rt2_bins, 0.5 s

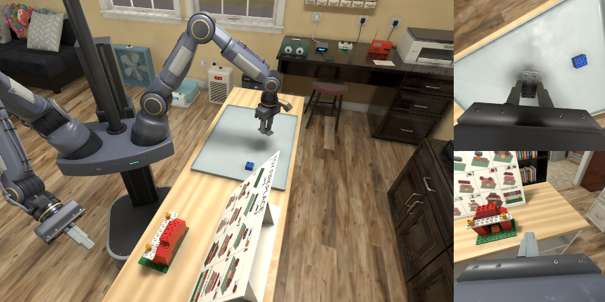R 578 -45 127, 61 59 -53, 69 -72 0, 0. L 213 633 111, 0 1 -100, 43 -90 -1, 31. Base. Camera 1012 210 765, -72 22 -66, 29 96 0

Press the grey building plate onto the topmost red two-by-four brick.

0 128 128 128 128 128 128 252 173 51 140 127 129 89 252 128 128 128
